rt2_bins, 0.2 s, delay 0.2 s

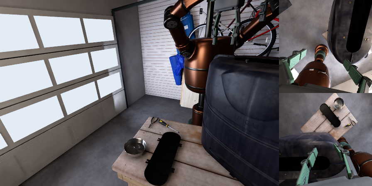R 569 -345 1609, -1 0 -100, -92 -40 1, 69. L 510 -15 1671, 0 0 -100, 0 -100 0, 138. Camera 1146 -848 1656, -91 14 -38, 19 98 -10

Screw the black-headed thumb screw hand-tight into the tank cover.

0 123 121 128 128 128 128 126 128 128 128 128 128 128 0
